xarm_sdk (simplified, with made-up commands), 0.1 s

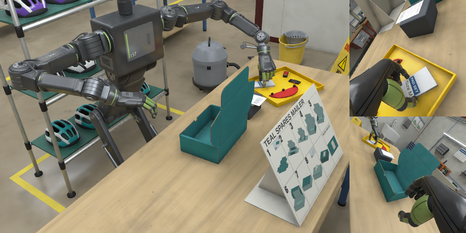R 432 -261 1042, 19 29 -94, 50 79 34, 42, tips 15 18 124, 20 75 125, 4 75 125, -13 76 122, -27 78 109. L 440 485 873, 0 -1 -100, -78 62 -1, 31, tips 15 -14 124, 16 -76 125, 6 -44 72, -10 -40 64, -21 -40 57. Base. Camera 1346 -911 1768, -63 55 -55, 69 72 -7
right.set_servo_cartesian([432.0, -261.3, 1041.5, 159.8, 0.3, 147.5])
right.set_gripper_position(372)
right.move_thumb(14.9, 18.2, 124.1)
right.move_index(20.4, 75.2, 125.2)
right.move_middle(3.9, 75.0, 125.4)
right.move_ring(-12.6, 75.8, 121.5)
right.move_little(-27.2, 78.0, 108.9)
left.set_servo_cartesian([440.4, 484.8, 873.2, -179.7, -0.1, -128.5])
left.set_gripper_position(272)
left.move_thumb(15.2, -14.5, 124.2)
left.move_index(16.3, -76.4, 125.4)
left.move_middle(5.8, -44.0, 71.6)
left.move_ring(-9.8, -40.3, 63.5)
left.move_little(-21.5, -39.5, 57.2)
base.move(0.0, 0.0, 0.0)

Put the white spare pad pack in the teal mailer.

right.set_servo_cartesian([431.8, -261.4, 1041.5, 159.8, 0.3, 147.5])
right.move_thumb(15.1, 17.8, 123.9)
right.move_index(20.4, 75.7, 125.0)
right.move_middle(3.9, 75.2, 125.4)
right.move_ring(-12.6, 75.7, 121.5)
right.move_little(-27.2, 77.4, 109.3)
left.set_servo_cartesian([439.7, 484.3, 872.5, -179.7, -0.2, -128.6])
left.set_gripper_position(49)
left.move_thumb(18.2, -55.5, 111.2)
left.move_index(20.3, -37.4, 110.4)
left.move_middle(5.8, -44.0, 68.6)
left.move_ring(-9.8, -40.4, 60.5)
left.move_little(-20.5, -40.5, 55.2)
base.move(0.0, -0.1, 0.0)
